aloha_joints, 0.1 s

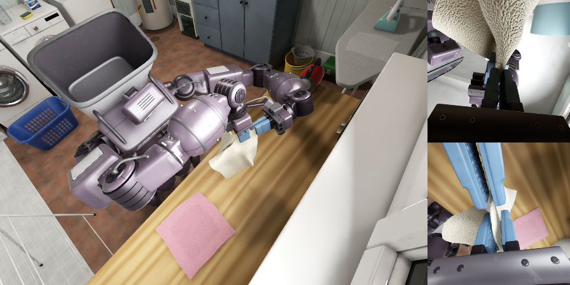R joints 154 35 -79 89 -76 93 -156, 643 133 250, 25 2 -97, 87 -45 21, 11. L joints 93 77 -32 97 164 -78 103, 667 183 256, -41 -90 -13, 88 -43 19, 6. Torso joints 77. Camera 879 -204 820, -43 37 -82, 76 64 -11
[1.627, 1.338, -0.556, 1.695, 2.869, -1.354, 1.791, 0.06, 2.690, 0.603, -1.379, 1.548, -1.332, 1.626, -2.719, 0.12, 0.077]

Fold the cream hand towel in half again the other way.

[1.628, 1.339, -0.555, 1.686, 2.870, -1.363, 1.791, 0.04, 2.684, 0.634, -1.375, 1.594, -1.326, 1.631, -2.704, 0.09, 0.077]
